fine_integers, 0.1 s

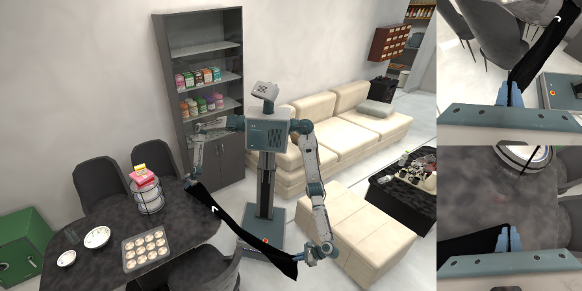R 190 -667 803, 23 -53 -82, -51 -78 36, 5. L 673 244 893, 0 -75 -66, -100 0 0, 6. Camera 1448 114 2162, -79 -28 -55, -28 96 -8
19042,-66736,80344,25319,-6313,5050,464,67283,24423,89291,17172,-17170,7839,611

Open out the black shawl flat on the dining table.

19866,-67358,80198,25449,-6238,5040,0,67373,24448,89370,17187,-17165,7849,682
